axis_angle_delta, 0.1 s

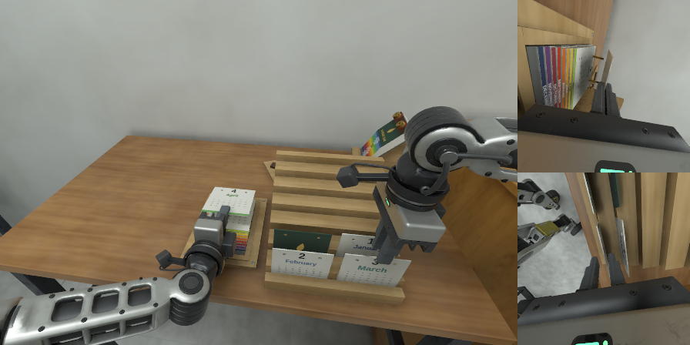R 274 -309 133, -1 0 -100, 88 -47 -1, 18. L 504 -92 78, 87 -47 -15, 13 -7 99, 1. Base. Head -21 37. Camera 121 -31 475, 75 -28 -60, -35 -94 0

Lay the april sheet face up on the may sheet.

right position: 0.0 0.0 -0.4
left position: 0.0 0.0 -0.2; gripper: 0.0
base: 0.0 0.0 0.0
head: 0.1 0.0
